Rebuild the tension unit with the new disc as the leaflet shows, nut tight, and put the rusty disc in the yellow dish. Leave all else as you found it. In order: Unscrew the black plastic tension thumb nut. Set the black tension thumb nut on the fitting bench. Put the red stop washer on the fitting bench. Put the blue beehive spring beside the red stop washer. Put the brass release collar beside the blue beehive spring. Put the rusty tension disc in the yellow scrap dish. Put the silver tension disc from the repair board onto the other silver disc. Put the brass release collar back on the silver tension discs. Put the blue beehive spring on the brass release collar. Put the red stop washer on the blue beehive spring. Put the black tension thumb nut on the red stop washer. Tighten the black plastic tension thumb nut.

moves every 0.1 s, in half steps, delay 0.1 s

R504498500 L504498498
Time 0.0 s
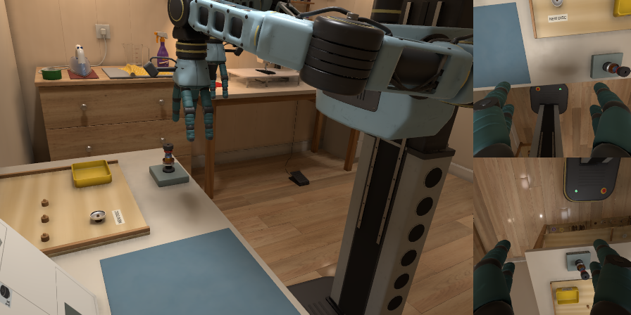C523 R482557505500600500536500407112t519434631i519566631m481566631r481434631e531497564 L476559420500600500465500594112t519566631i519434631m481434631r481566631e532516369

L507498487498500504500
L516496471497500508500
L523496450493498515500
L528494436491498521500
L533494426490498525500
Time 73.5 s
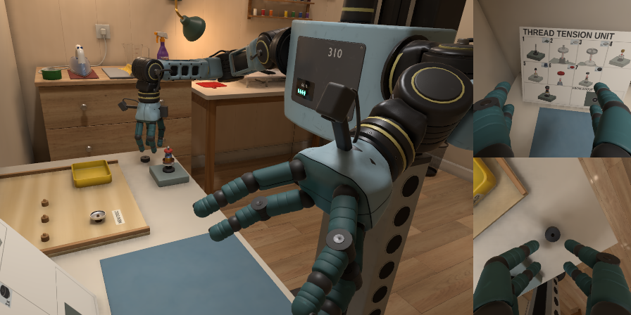C523 R439597488500600500517500599034t518475631i519525631m481525631r481475631e495545541 L501550305426547453446500584112t519566631i519434631m481434631r481566631e618523321

R507464485500546500500e490500495
R509466485500546500500e488484499
R511466483500548500500e486472501
R511464479500548500500e484466501
R512464475500548500500e480462501
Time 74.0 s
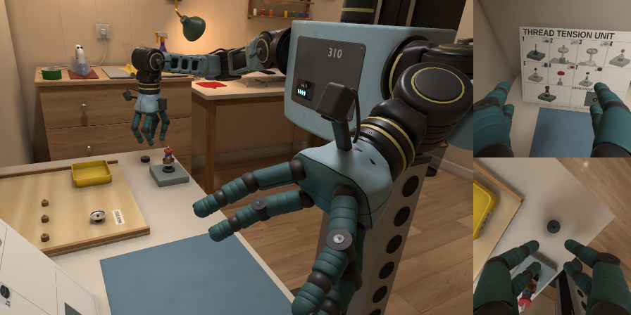C523 R440590485499600500546500589034t518475631i519525631m481525631r481475631e493544540 L501550305426547452446500584112t519566631i519434631m481434631r481566631e618523321

R512464471500550500500e478464498
R516466469500550500500
R518468467498552498500
R520472465498550500500
R520478465498550500500e481512483
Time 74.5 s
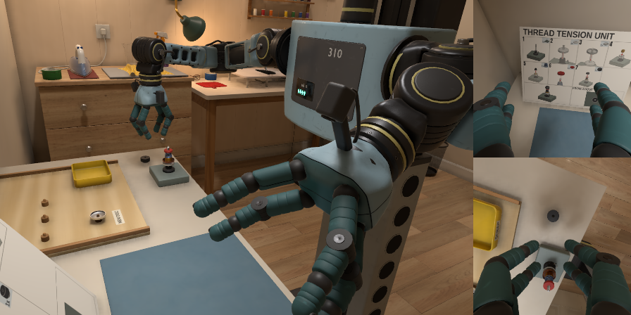C523 R442584480499600500572500569034t518475631i519525631m481525631r481475631e489539539 L501550305426547452446500584112t519566631i519434631m481434631r481566631e618523321

R518486467500550500500e481504485
R520492469500552498500e483498487
R520496469500552498500
R520498471498552500500
R518500471498550500500e487514485
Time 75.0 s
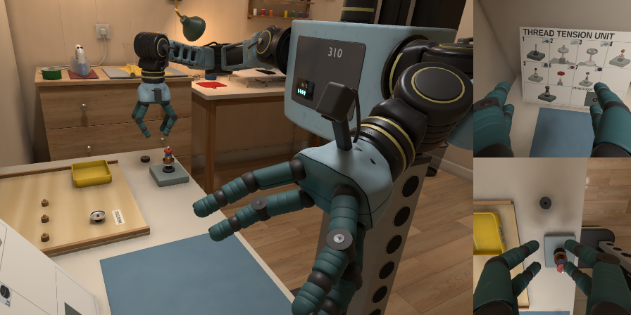C523 R446581473500600500591500540034t518475631i519525631m481525631r481475631e486540536 L501550305426547452446500584112t519566631i519434631m481434631r481566631e618523321

R518502471498548500500e485508487
R518502471500548500500
R516502473500548500500e487506487
R516502477500548500500
R517502479500548500500e489496491
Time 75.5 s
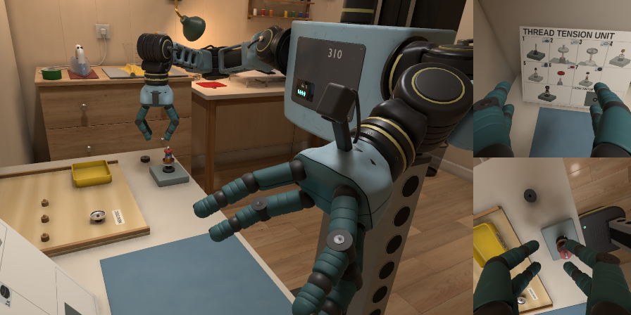C523 R449581467500600500600500508034t518475631i519525631m481525631r481475631e483543534 L501550305426547452446500584112t519566631i519434631m481434631r481566631e618523322

R517502481498546500500
R515502481498544500500
R513502481498544500500
R511504483500542500500
R509506487500540500500e491504493
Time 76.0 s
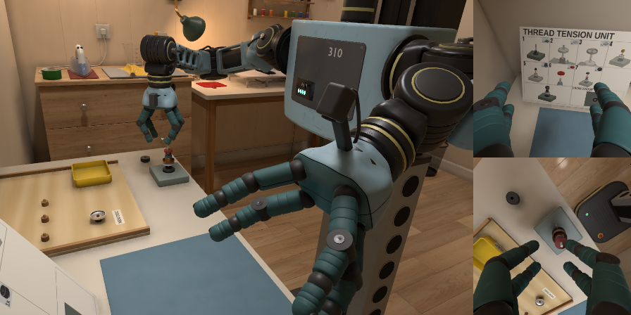C523 R452582463499600500597500478034t518475631i519525631m481525631r481475631e482543532 L501550305426547453446500584112t519566631i519434631m481434631r481566631e618523322

R507506489500540500500
R507504491500538500500
R506502494500538500500
R506502496500530500500
R504502498500520500500
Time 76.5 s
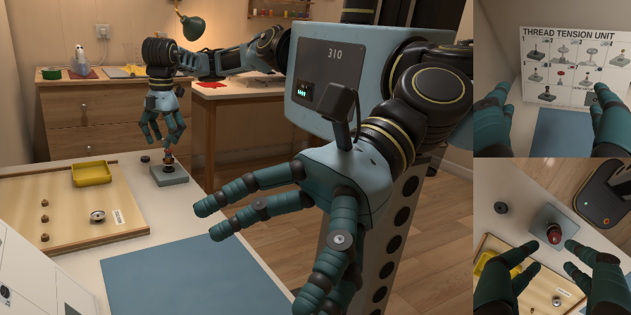C523 R453583461499600500588501453034t518475631i519525631m481525631r481475631e480544530 L501550305426547453446500584112t519566631i519434631m481434631r481566631e618523322

hold
hold
hold
hold
R502510502498500500500t501502500i500499500m500499500r500501500
